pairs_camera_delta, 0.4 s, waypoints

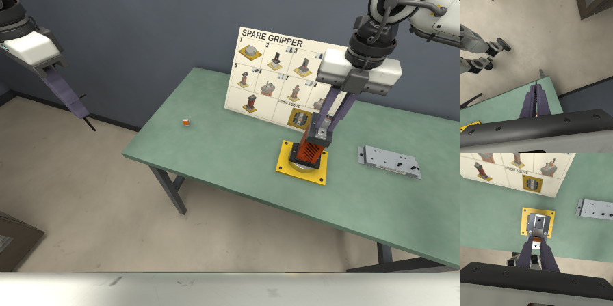R 241 -74 482, 0 59 81, 93 30 -21, 19. L -349 -98 442, 0 58 81, -83 -45 32, 4. Base. Head 0 54. Camera 1358, 0 -58 -81

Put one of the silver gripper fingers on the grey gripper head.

R: position x=+1 y=+0 z=+0 grip=+17 | L: position x=+0 y=+0 z=+0 grip=-4 | head pan=+0.1 tilt=-0.1
